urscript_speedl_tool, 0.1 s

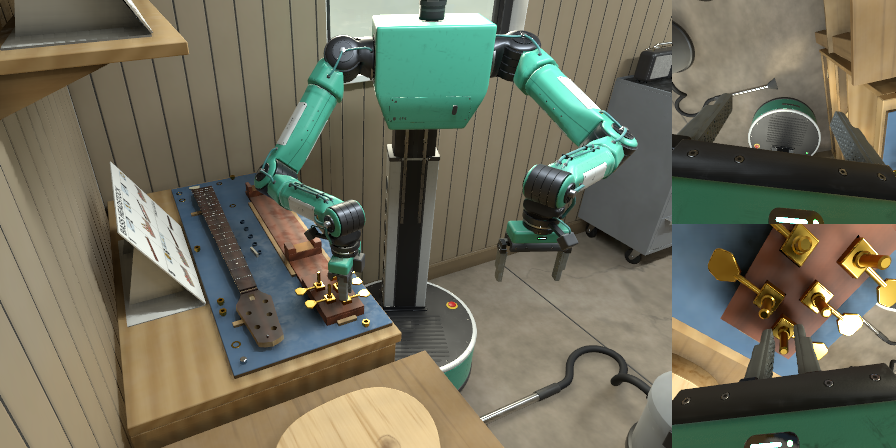R 9 764 926, 0 100 0, 32 0 95, 22. L 392 636 820, 0 100 0, -100 0 0, 110. Base. Camera 833, -1 52 85, 100 2 0

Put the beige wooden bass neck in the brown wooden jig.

speedl(in_tool([-0.001, 0.000, -0.069, 0.00, 0.00, 0.00]), a=5) # right
rq_move(204) # right
speedl(in_tool([0.000, 0.000, 0.000, 0.00, 0.00, 0.00]), a=5) # left
rq_move(0) # left
set_base([0.000, 0.000, 0.00])
